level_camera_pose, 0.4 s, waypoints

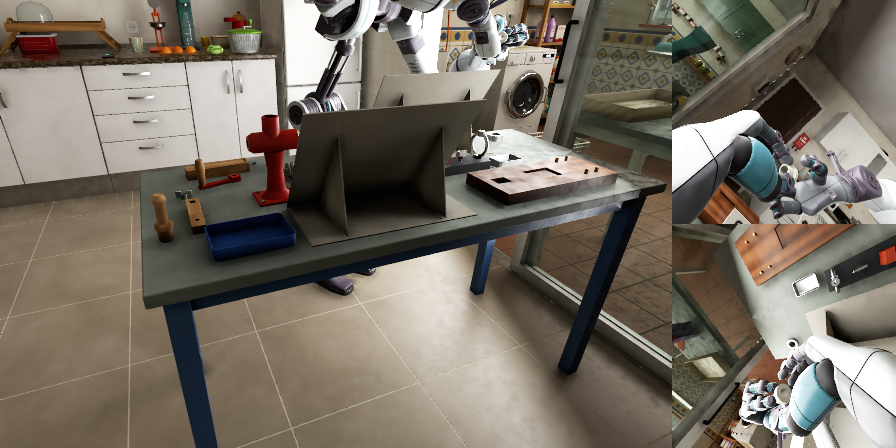R 497 88 1365, 57 -6 82, 10 99 0, 50, tips 21 23 153, 34 93 154, 9 94 155. L 517 90 1395, -56 0 -83, -80 26 55, 11, tips 22 -40 153, 33 -73 155, 9 -72 154. Base. Camera 1230, 1 47 88, 100 -1 0
R624522591557494582510599500050t500500500i500500500m500500500 L629523599444500417420526555011t500500500i500500500m500500500 B500500500

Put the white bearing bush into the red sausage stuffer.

R624522591557494582510599500037t500507500i500494500m500492500 L629523599443500418420526555000t500489497i499506498m499505498
